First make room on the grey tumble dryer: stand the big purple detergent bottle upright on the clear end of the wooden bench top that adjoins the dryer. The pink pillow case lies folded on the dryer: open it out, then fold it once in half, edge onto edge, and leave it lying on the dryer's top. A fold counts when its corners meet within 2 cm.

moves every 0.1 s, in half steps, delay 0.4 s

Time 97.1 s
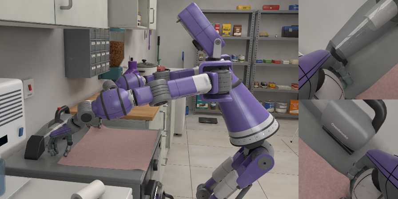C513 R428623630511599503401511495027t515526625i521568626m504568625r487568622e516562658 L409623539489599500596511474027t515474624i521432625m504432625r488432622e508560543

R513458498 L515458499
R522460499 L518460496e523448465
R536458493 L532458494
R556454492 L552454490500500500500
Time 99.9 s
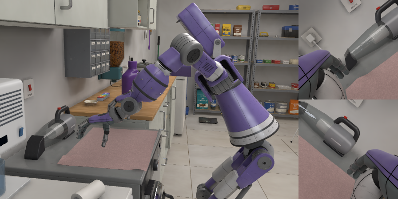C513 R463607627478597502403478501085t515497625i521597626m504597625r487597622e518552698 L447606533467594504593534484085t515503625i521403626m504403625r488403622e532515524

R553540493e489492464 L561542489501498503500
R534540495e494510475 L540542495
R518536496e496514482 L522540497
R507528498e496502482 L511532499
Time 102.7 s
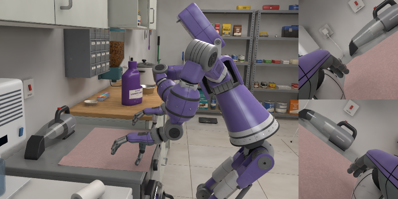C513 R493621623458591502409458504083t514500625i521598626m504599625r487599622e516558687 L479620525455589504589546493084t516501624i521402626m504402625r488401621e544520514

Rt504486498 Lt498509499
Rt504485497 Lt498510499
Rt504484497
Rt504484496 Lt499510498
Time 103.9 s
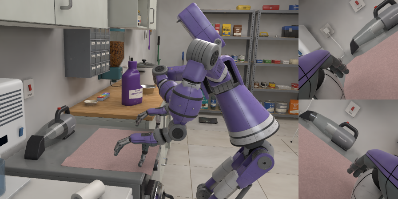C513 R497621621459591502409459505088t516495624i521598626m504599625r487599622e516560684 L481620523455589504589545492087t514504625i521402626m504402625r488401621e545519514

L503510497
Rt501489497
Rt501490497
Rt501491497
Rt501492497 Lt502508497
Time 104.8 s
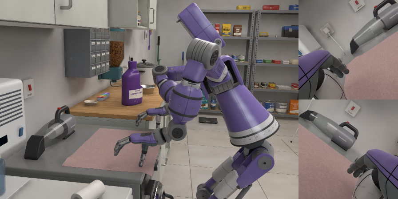C513 R497621621459591502409459505090t516493624i521598626m504599625r487599622e516560684 L481620523455589504589545492089t514506625i521402626m504402625r488401621e545519514

R504492499t501494498e497480484 L506494500t501506498
R507482498e496472486 L509482499
R523472500t499502502e497466478 L521472495t500499501
R543474498499500502500t498506503e496470469 L539474490t499494502
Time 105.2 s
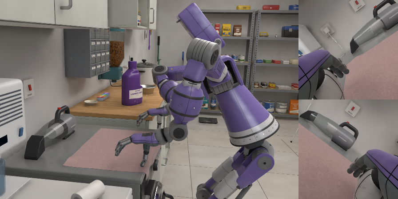C513 R499621621459591502409459505091t517492623i521598626m504599625r487599622e515560683 L483620522455589504589545492090t515507623i521402626m504402625r488401621e545518514

R552488497t498507503e498502470 L551488488t499493502
R552502497t500505501e499506460 L553504487
R544516496t499503501e499492447 L544516490
R529518495t500501500e500482451 L530520493
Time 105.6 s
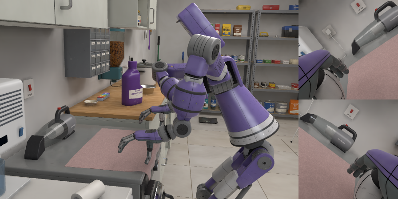C513 R502616620458591502409458504095t517489622i521598626m504599625r487599622e515554680 L486616521455589504589545493094t516511622i521402626m504402625r488401621e546514516

R513512498e500490475 L514514496
hold
L499502502
R500500500
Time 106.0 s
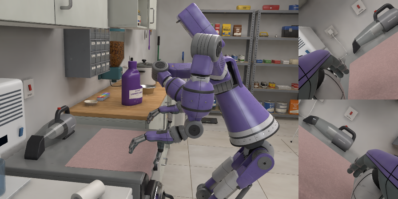C513 R512617620457590502410457504089t516495624i521598626m504599625r487599622e514553671 L496616519454589504589546492088t515505624i521402626m504402625r488401621e548513516

hold
L500500500
hold
hold
hold
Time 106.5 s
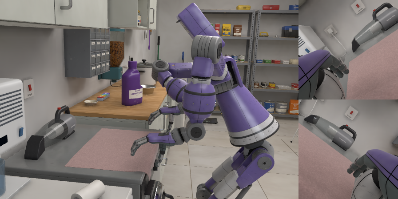C513 R513618619458591502410458504088t515495624i521598626m504599625r487599622e514552668 L497618519455589504589545493088t515505624i521402626m504402625r488401621e549515514

hold
R497518501e501520504 L498518499
R496536501e501542509 L496538501
R496542501e504554512 L496546501
R496540501e506552515 L497544501
R497534501e504540512 L498534499
R497526501e506530508 L498528499
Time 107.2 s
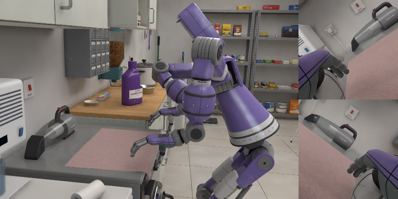C513 R513621619458591502409458504088t515495624i521598626m504599625r487599622e514553668 L497621519455589504589545493088t515505624i521402626m504402625r488401621e549516514

R497518501e506524508 L498520499
R500514500e504518508 L497514501
R500508500
L500502500
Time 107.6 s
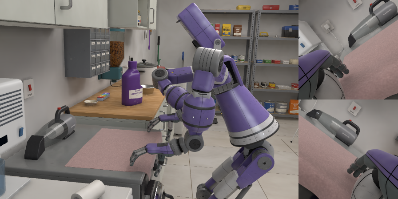C513 R512629620458591502409458504088t515495624i521598626m504599625r487599622e515563671 L496629519455589504589545492088t515505624i521402626m504402625r488401621e550525509

hold
hold
R500502500 L500502500
R500504500
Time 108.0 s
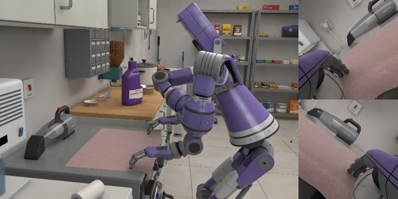C513 R512631620458591502410458504088t515495624i521598626m504599625r487599622e516567672 L496632519455589504589545492088t515505624i521402626m504402625r488401621e550529507

L500502500
hold
L500502500
hold
Ri499500500m501499500
R496502501 L496502501i500500499
R489502501 L491502501
R487502502i500499499 L487502502
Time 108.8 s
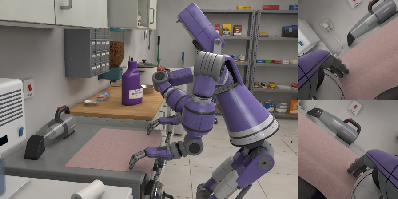C513 R512631620457590502410457504089t515495624i521599626m504599625r487599622e516567672 L496632519454589504589546492088t515505624i521401626m504401625r488401621e550529507

R487502502 L484500503
R490500503 Li500500501
hold
hold
Ri500500501m499499500
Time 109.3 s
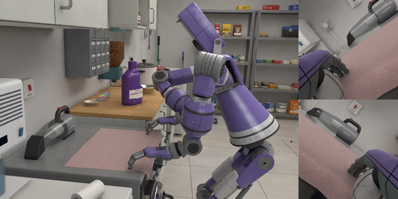C513 R511632620457590502410457504089t515495624i521599625m504599625r487599622e516567673 L495632519454589504589546492089t515505624i521402625m504401625r488401621e551529507

hold
hold
R498502499
Rm500500501
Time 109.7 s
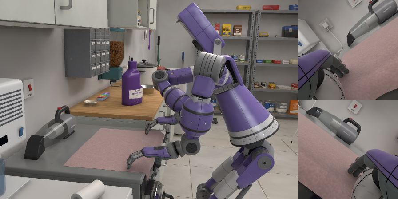C513 R510631620458590502410457504088t515495624i521598625m505598625r487599622e516566674 L493632519455589504589546493089t515505624i521401626m504401625r488401621e550529507

hold
Lm500501501
hold
Li500501499
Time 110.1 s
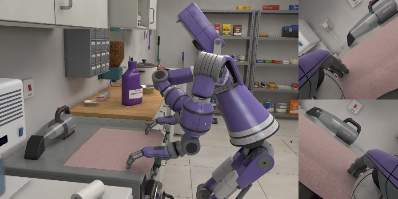C513 R509631620457590502410457504088t515495624i521598625m504598625r487599622e516566674 L493632519455589504589546493089t515505624i521401626m504401625r488401621e550529507

Rm500499500
hold
Li500499500m499501500
L498502499
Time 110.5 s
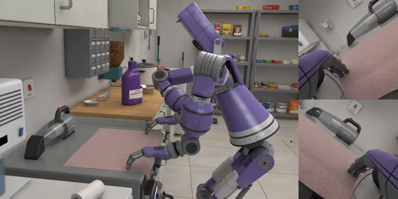C513 R509631620457590502410457504088t515495624i521598625m504599626r487599622e516566674 L493632519455589504589546493088t515505624i521401626m504401626r488401621e550529507

L496502501
R497500501 L496500501m500501500
R496496501i501500500 L496496501
R493494502m500499500 L494492500
R491490501 L491488501
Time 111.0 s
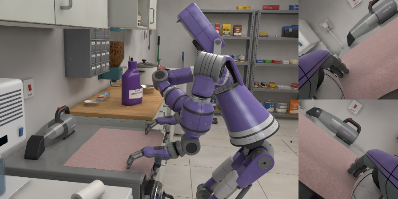C513 R509632620457590502410457504088t515495624i521598625m504599625r487599622e516566674 L493632519454589504589546492088t515505624i521402625m504402626r488401621e551529507

R491488501m500501500e500496513 L491484501m501499500
R491482501i499500500m500501500 L493478502
R495476502 L497474501
R497472501 L497472501
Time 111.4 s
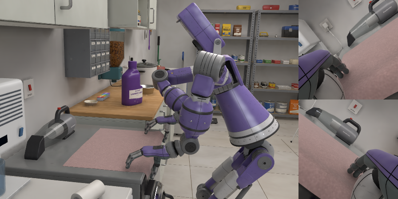C513 R508631620458591502410458504088t515495624i521598625m504598626r487599622e515565674 L492631519455589504589545492088t515505624i521402625m503402626r488401621e550529507

R496472501 L496470501
R494474500 L494474500
R491476501e497472501 L491476501
R489478502e497470501 L489478502
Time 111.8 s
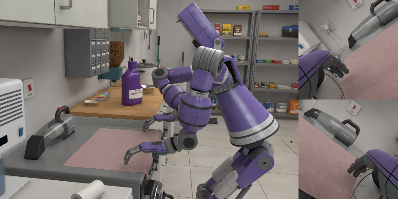C513 R507627621458591502409458504088t515495624i521598625m504598625r487599622e515563677 L491627520455589504589545492088t515505624i521402625m504402626r488401621e550524509

R489482502 L489482502
R494490500 L493490502
R498496499
hold
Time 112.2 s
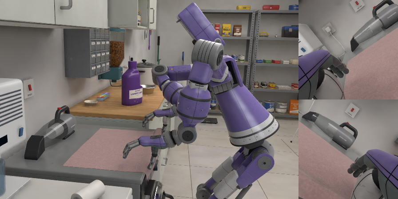C513 R506621621458591502410458504088t515495624i521598625m504598625r487599622e515558678 L490621520455589504589545493088t515505624i521402625m504402626r488401621e549518512

L501500498
hold
R500500500
hold
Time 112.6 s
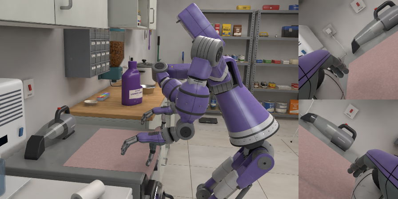C513 R504619621458591502409458504088t515495624i521598625m504598625r487599622e514555678 L488618520455589504589545492088t515505624i521402625m504402626r488401621e549516514

hold
R502498501t500504500i500497500m500497500r500498500e499492496 L513500500
R504498501t500505500i500495500m500495500r500496500e501490492 L524502498
R506496500t500505500e501492492 L529504495
R504496499t500505500i500496500m500495500r500496500 L529506495
R504498499t500505500i500496500m500495500r500496500 L522516497
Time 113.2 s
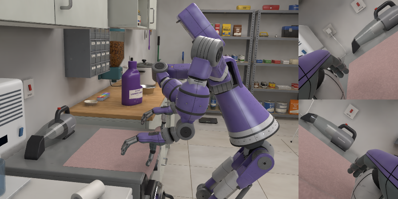C513 R504619621458591502410458504088t515495624i521598625m504598625r487599622e514555678 L488618520455589504589545492088t515505624i521402625m504402626r488401621e549516514

R504496499t500505500i500495500m500495500r500496500 L513524498
R504496499t500505500i500496500m500495500r500496500 L507530498
R504496499t500505500i500496500m500495500r500496500 L505530498
R506498500t500504500i500495500m500495500r500496500 L503530499e495528490
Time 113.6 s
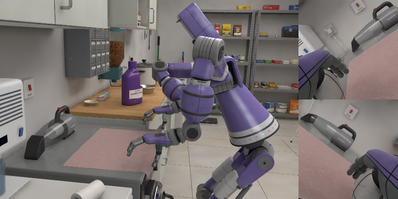C513 R505618621458591502410458504077t515501624i521593625m504593625r487595622e514553677 L494619519455589504589545492088t515505624i521402625m504402626r488401621e550516513

R506498502t500504500m500495500r500495500 L500530500
R504500501t500504500i500495500m500495500r500495500 L497526501
R504500499t500504500i501495500m500495500r500495500 L496520501
R507502498t500504500i501495500m500495500r500495500 L497516501
